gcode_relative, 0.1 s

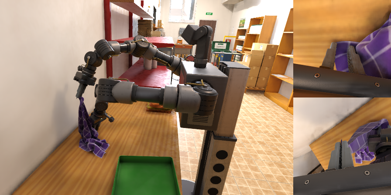R 675 96 1072, 34 28 -90, -31 -87 -39, 2. L 632 24 822, 31 -12 -94, 38 93 0, 24. Base. Camera 224 930 1414, 10 -93 -36, -99 -12 4

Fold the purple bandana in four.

T1 G91 G1 X0.0 Y0.0 Z0.0 A0.0 B0.0 C0.0 S0.0
T2 G91 G1 X1.1 Y-0.4 Z-2.0
